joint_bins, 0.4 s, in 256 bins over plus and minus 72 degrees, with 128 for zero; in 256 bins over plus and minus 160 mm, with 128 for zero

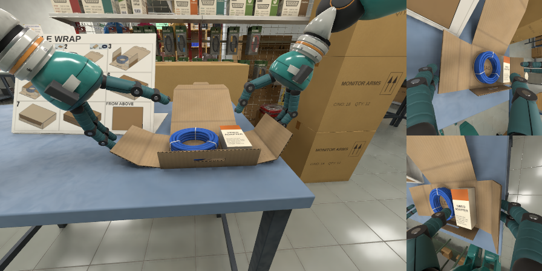R joints 71 90 -74 107 -71 48 -41, 462 -312 934, 25 40 -88, -34 -82 -46, 85, tips 0 -52 145, 12 50 147, -12 50 146. L joints 97 48 -96 96 -78 25 -41, 518 -38 951, 23 -65 -72, -30 -76 58, 126, tips 0 76 146, 12 -74 146, -12 -75 146. Torso joints 483. Base. Head -25 27. Camera 191 -39 1068, 81 -37 -46, -42 -91 0

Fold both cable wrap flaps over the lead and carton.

128 128 128 128 128 128 128 170 128 128 128 128 128 128 128 128 128 131 127 125 129 128 126 131 254 128 128 128 128 128 128 128 129 128 128 128 128 128 128 128
